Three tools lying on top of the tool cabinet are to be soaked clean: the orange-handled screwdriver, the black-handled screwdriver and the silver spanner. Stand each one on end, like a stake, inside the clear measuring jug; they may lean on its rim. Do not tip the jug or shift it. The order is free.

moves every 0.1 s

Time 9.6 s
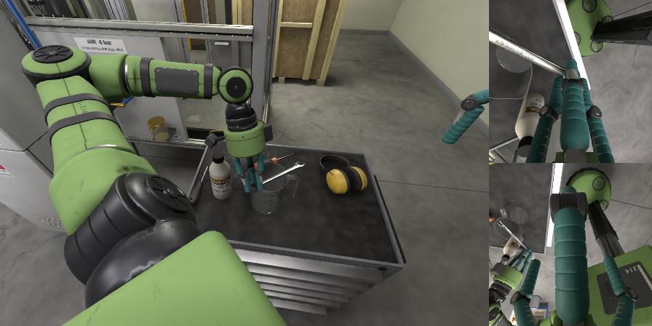C547 R569544287500600500560500420102e590517227 L504603328518593468501467406021e426543335

L521471504477471505500
L520474503476471506500
L520475503476472507500
L520477503475473509500
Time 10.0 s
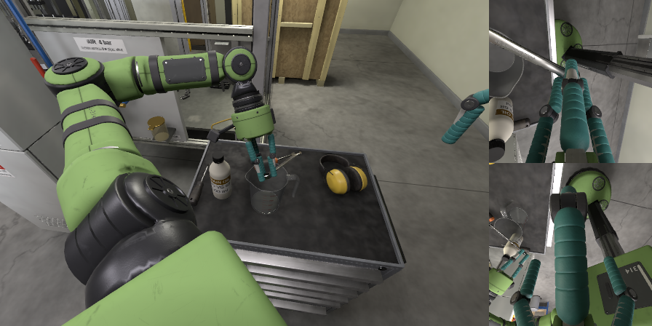C547 R569544287500600500560500420102e590517227 L512593329527582450536443426021e429549338

L520479504475474510500
L520481504474475511500
L519482504473476512500
L519483503473477513500
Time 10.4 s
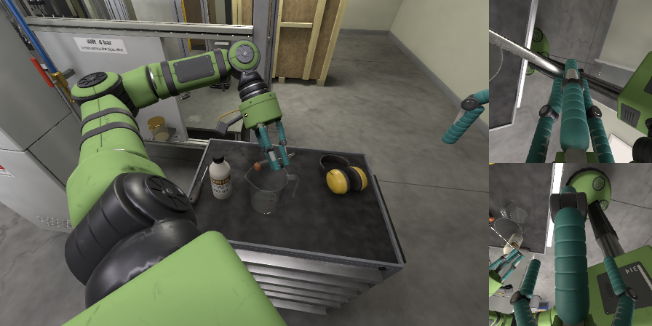C547 R569544287500600500560500420102e590517227 L518586330534569437560432458021e434556341

L519485503472478514500
L518487503472480516500
L517489503472482516500
L515491503473484516500
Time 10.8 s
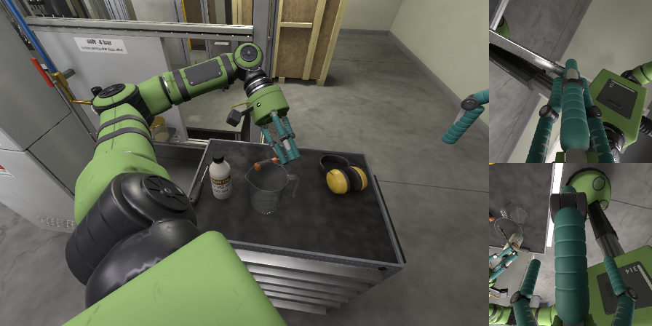C547 R569544287500600500560500420102e590517227 L524582331540554426577437496021e439563343

L512494502476486514500
L508496502481490511500
L504498501487493508500
hold
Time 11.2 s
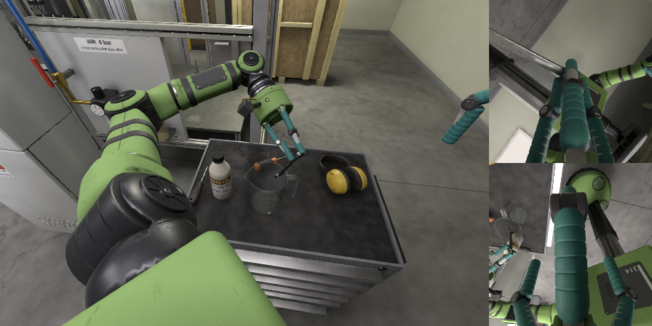C547 R569544287500600500560500420102e590517227 L527580332543541420584449520021e442566343

hold
L500500500
hold
hold
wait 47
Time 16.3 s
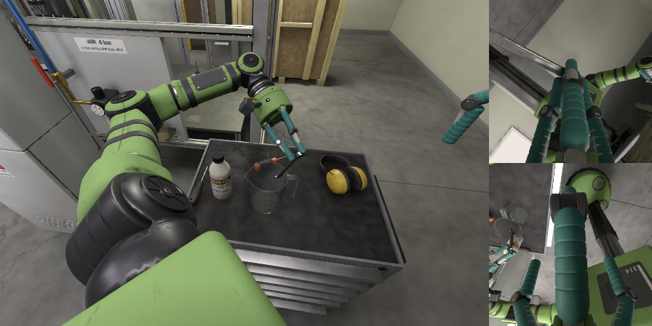C547 R569544287500600500560500420102e590517227 L527580332544540420585452522021e442566343

L499507502
L498515504
L496529509500500499500e499503499
L494541513501500498500
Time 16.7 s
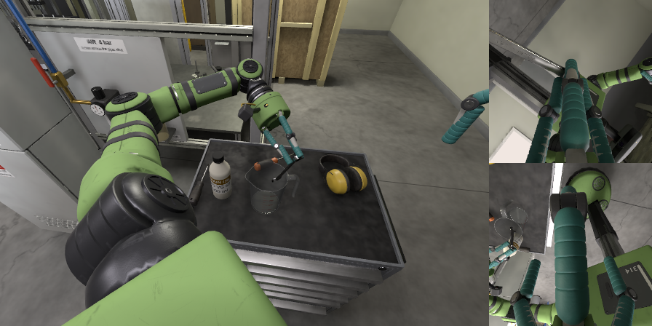C547 R569544287500600500560500420102e590517228 L526585334544540420584451522021e442567343

L492550515
L492553516
L492554516
L492553515
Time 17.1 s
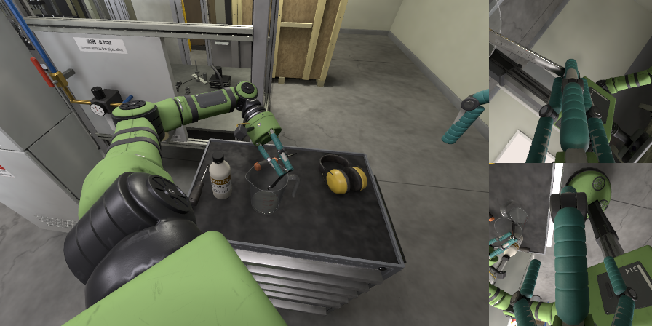C547 R569544287500600500560500420102e590517227 L524602339545540420584450522021e443571343

L493549513
L494544512
L495537510
L495529508
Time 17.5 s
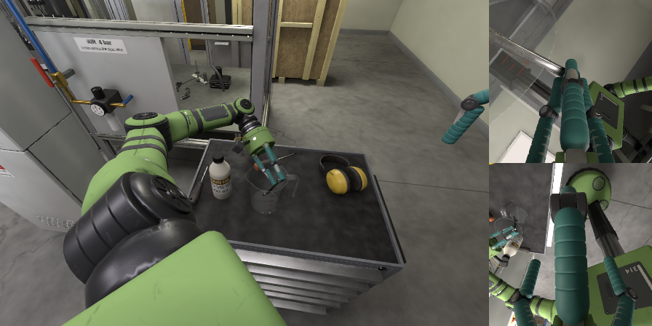C547 R569544287500600500560500420102e590517227 L522616343545540420584450522021e446578342

L496521506
L498514504
L499510503
L499507502
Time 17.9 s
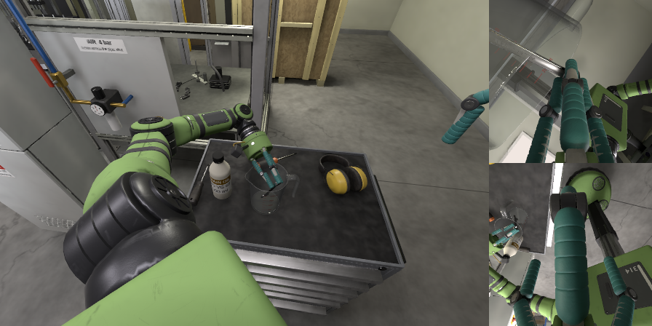C547 R569544287500600500560500420102e590517227 L521621344545540420584450522021e448580342

hold
hold
L500501500
hold
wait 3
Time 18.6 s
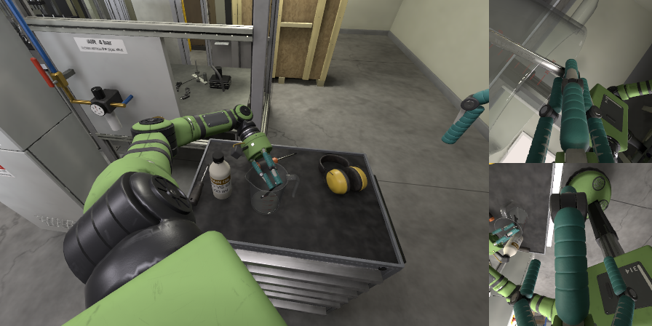C547 R569544287500600500560500420102e590517227 L521622344545540420584450522021e448581342

L500500500500500500514
L500500500500500499512
hold
hold
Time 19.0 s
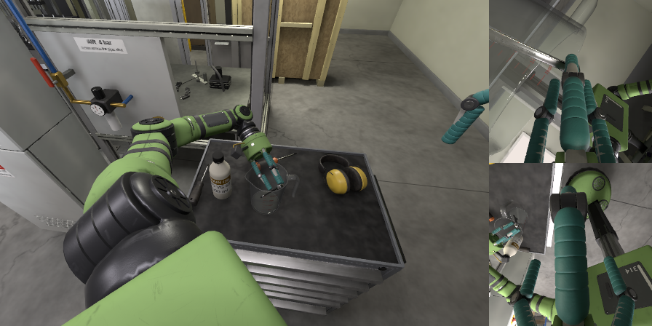C547 R569544287500600500560500420102e590517227 L521622344545540420583449522033e448581342

hold
hold
L499490501
L498478503
L497461507503501499500
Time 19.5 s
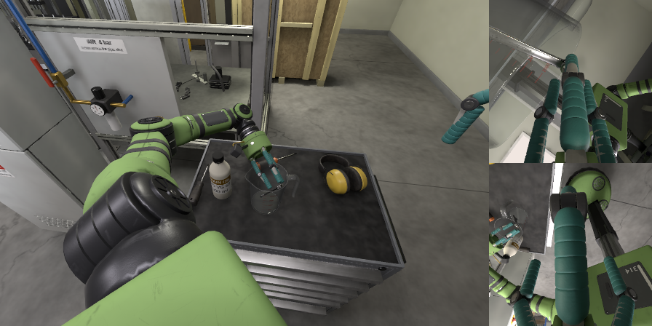C547 R569544287500600500560500420102e590517227 L521620345545540420583449522033e448580342

L496450511507502497500
L495455518515505494500
L494467524522509491500
L494483529528512489500
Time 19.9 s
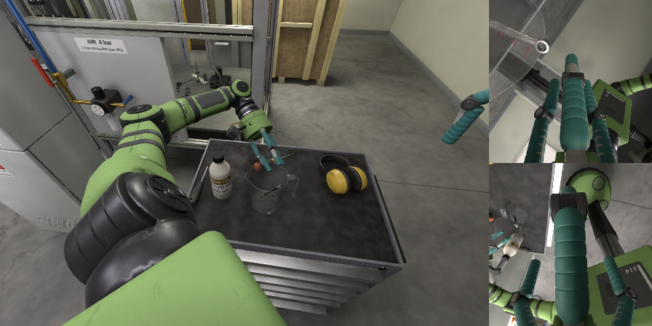C547 R569544287500600500560500420102e590517228 L519606350544548424581443511033e446573343

L495493531530514488505
L495501532530515489500
L495505531530517490506
L495508531530518491500
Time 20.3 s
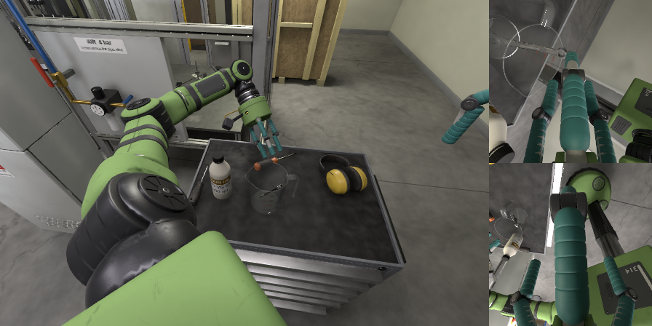C547 R569544287500600500560500420102e590517227 L518605359540566436572435477040e447571345

L495511530530519493505
L495514530529520494500e505495503
L495516530528521495505
L495518530528522496500
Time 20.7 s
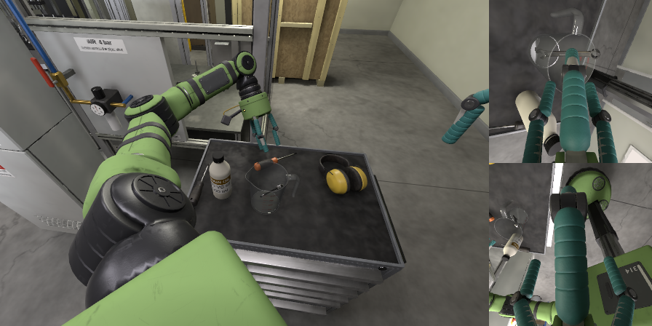C547 R569544287500600500560500420102e590517228 L516609369533582453558443442049e450569346

L495520530527523497505
L495523529527524499500
L495526528526525500504
L495529528526525502500
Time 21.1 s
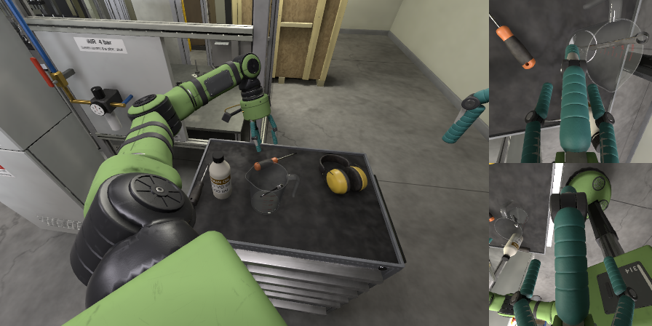C547 R569544287500600500560500420102e590517227 L514615379525592471538463415058e451570346

L495533527525525503500
L495539526524525505500
L495544523522525506500
L496549519519523506500
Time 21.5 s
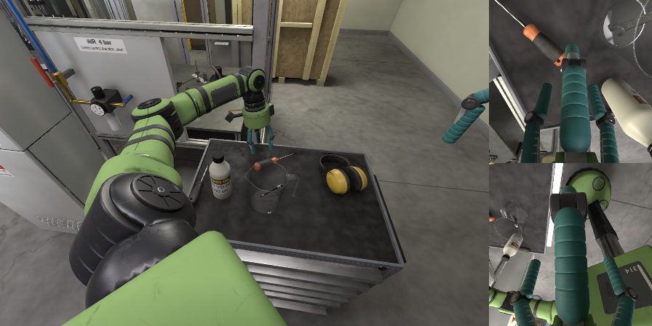C547 R569544287500600500560500420102e590517228 L513627387515598491513489401058e452572346

L497549515516519505500
L498541509511513504500
L499531505507508503500
L500518502
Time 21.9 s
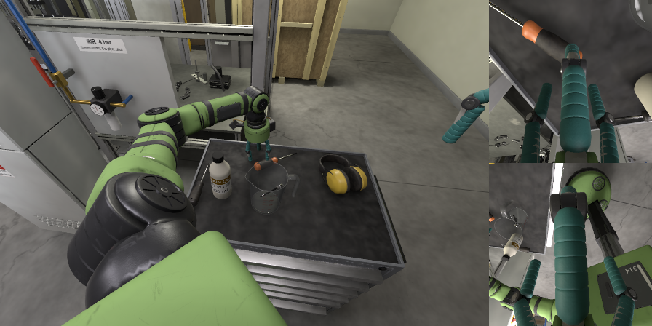C547 R569544287500600500560500420102e590517227 L512641391510600503495503400058e453576345

hold
hold
hold
hold
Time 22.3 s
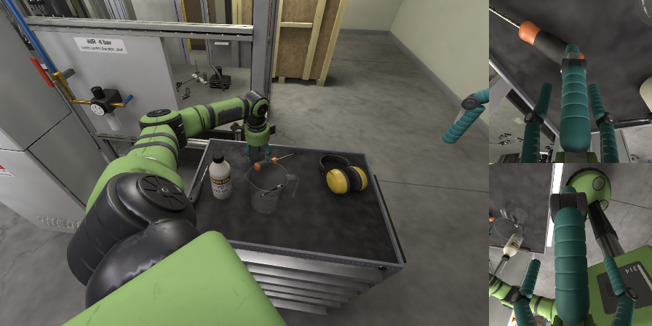C547 R569544287500600500560500420102e590517227 L512643391509600504494505400058e454577345

L502509500501499499500
L504518501501498499500
L505528501
L505532501
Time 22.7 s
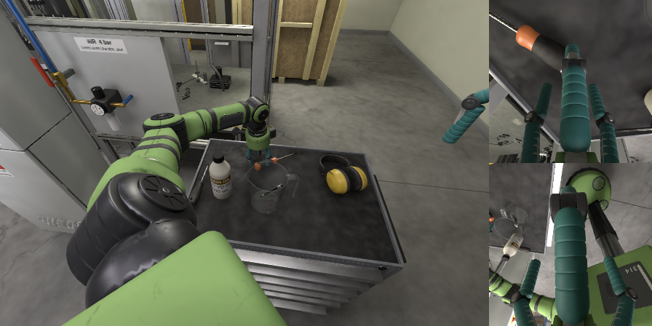C547 R569544287500600500560500420102e590517228 L513649391509599505496505400058e455579344

L503528501
L502521501
L501513501
L501509500500500500460
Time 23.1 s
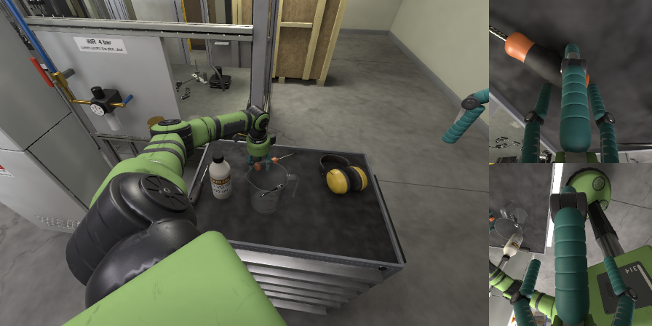C547 R569544287500600500560500420102e590517227 L514656392509599505496505400058e458583343

L500505500500500500460
L501503500500500500460
L501501500500500500460
hold
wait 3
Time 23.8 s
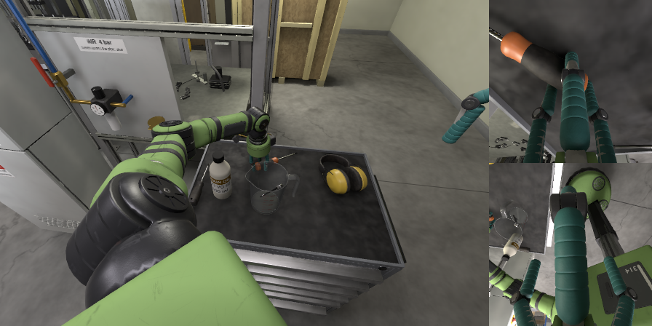C547 R569544287500600500560500420102e590517228 L514657392509599505496505400039e458583343

L501491500
L501479500
L500459498498498499500
L499442493495496498500
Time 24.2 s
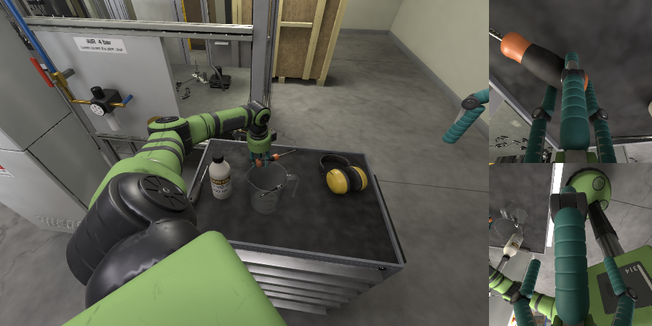C547 R569544287500600500560500420102e589517227 L514649391510599504497504400039e457581343

L498431486491492498500e485471506
L497429479486489497500
L497430474482486497500
L497434471479484498500
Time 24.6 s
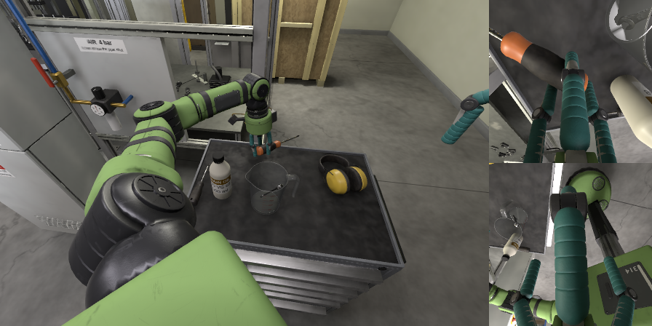C547 R569544287500600500560500420102e590517228 L514630386513599494507493400039e452573346

L498437468477483499500
L497440467476482500500
L497443465475481500500
L496446464474481502500
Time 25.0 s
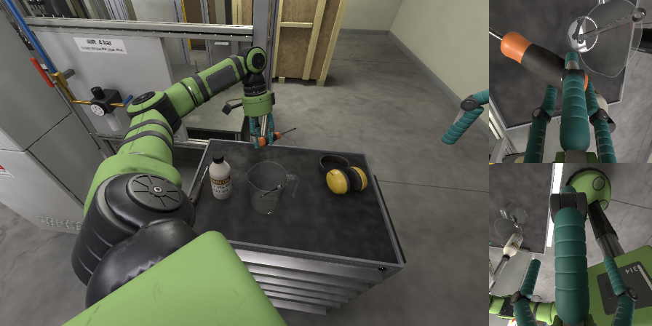C547 R569544287500600500560500420102e590517227 L513608374518594470528466411039e451568346

L496448464473482503500
L497450464472482504500e499489502
L497453464471483506500e497487501
L497455464471483507500
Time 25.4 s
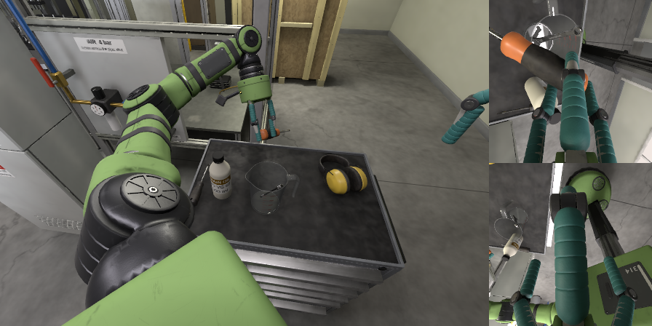C547 R569544287500600500560500420102e590517227 L512593363522582447546443432039e450565347

L496457464470484509500
L496459464470484510500
L497462465470485511500
L497465466469487512500
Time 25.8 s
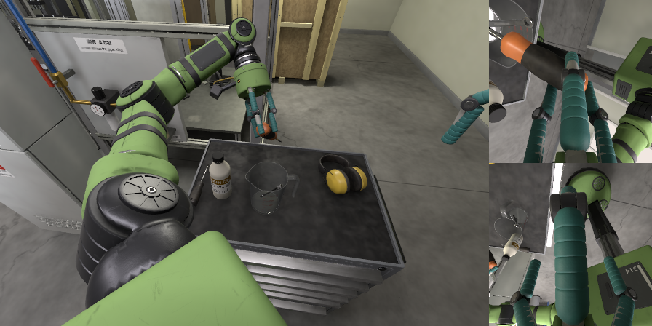C547 R569544287500600500560500420102e590517227 L510580351525564427563432462039e448562346

L497469467469488513500
L497474468469490514500
L497483472471491514500
L498491477474493513500
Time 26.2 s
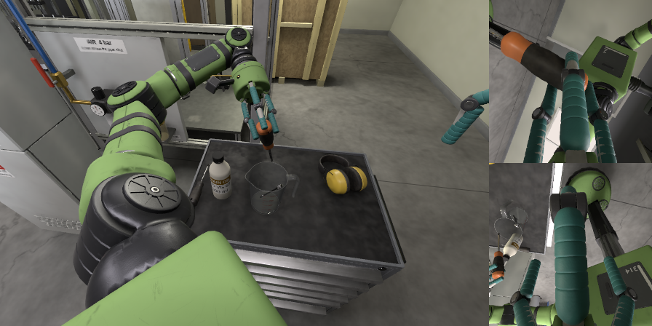C547 R569544287500600500560500420102e590517227 L510572341526541413576435492039e444562345

L498499484479495511500
L499504491486497508500
L500505496492498504500
L500504498
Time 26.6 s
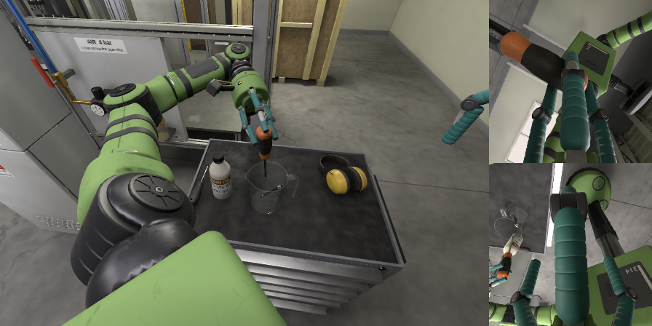C547 R569544287500600500560500420102e590517227 L509573338526529408581441505039e442563344

hold
hold
hold
hold
L501507501
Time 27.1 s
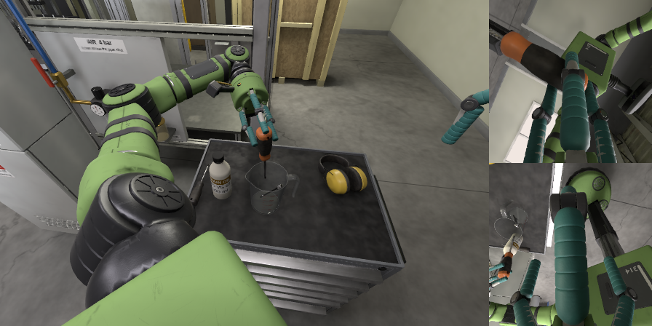C547 R569544287500600500560500420102e590517227 L509574338527529408581441505039e442563344

L501515503500499500500
L503529505501497500500
L503540507502495500500
L504548507
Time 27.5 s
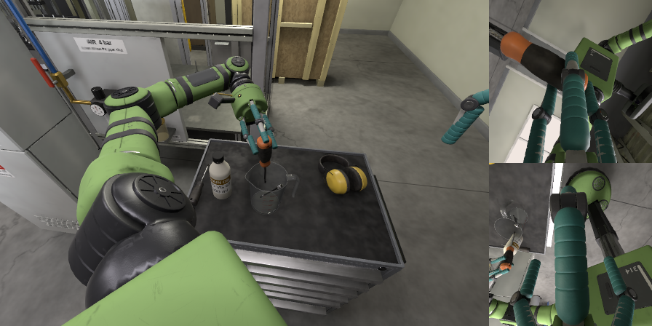C547 R569544287500600500560500420102e590517227 L510583340530530409581441507039e442564344

L503552507501497500500
L503553506
L502552506
L502549505
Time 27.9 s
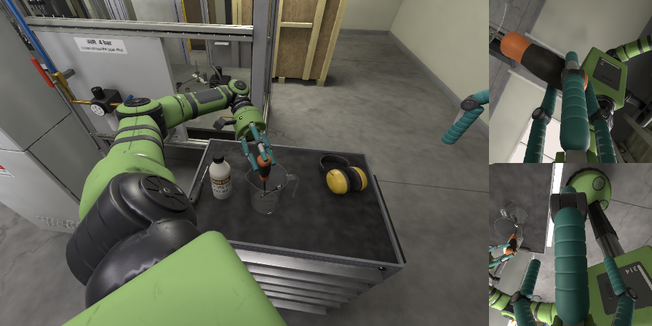C547 R569544287500600500560500420102e590517227 L511600342531530410580441509039e444570344

L502544505
L502536504
L501529503
L501520502
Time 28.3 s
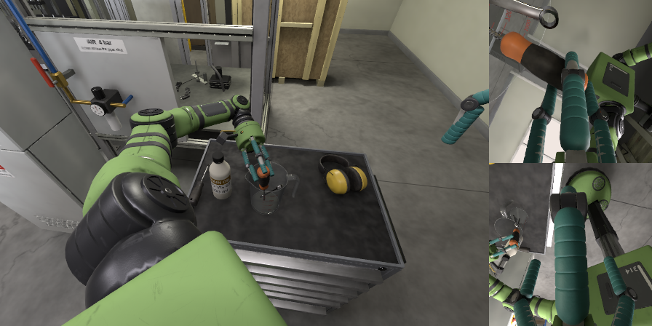C547 R569544287500600500560500420102e590517227 L512611343531530410580441509039e449576343

L500514501
L500509501
L500507500
hold
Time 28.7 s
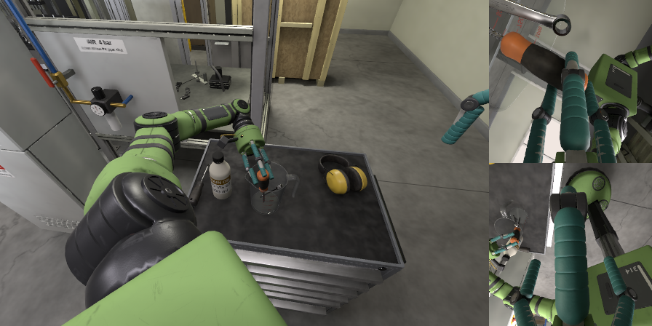C547 R569544287500600500560500420102e590517227 L512615343531530410581441508039e450578343

L501503500
hold
hold
hold
L500500500500500500515
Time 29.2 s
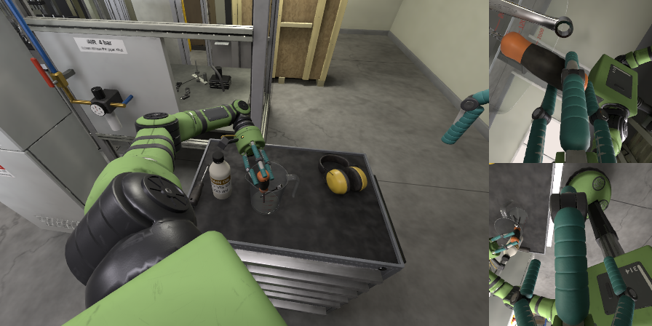C547 R569544287500600500560500420102e590517227 L512615343531530410581441508039e451578343

L500500500500500500509
hold
hold
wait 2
L497491503
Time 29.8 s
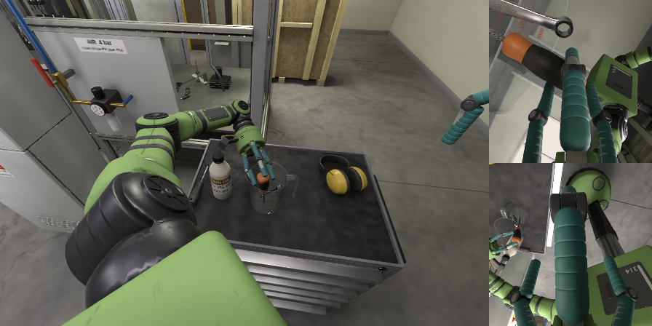C547 R569544287500600500560500420102e590517227 L512615343531530410581441508048e451578343

L495480505
L492465501501500500500
L489455492503500501500
L480457480510499504500
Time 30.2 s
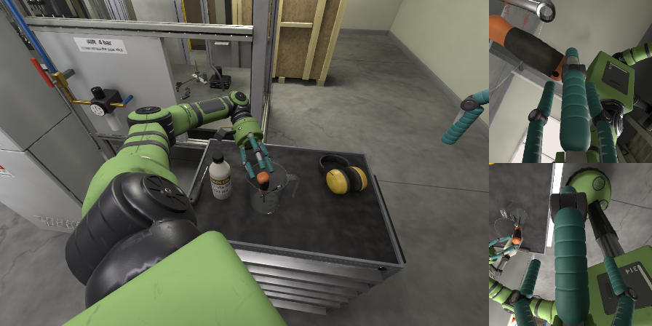C547 R569544287500600500560500420102e590517227 L510606344531531410581441508048e446574343

L470466472518499507500
L461481474525501509500
L455493481529504510504
L453504492531508511500e468442477
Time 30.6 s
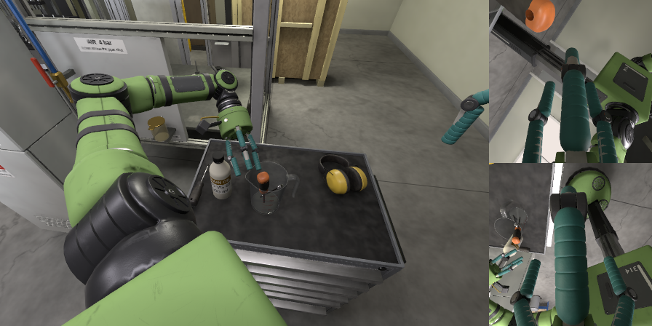C547 R569544287500600500560500420102e590517228 L501598337529550418585447497048e430553339

L453510500531510511500e474453476
L453514506530513511500
L452517509529515511500
L451521511529516511500
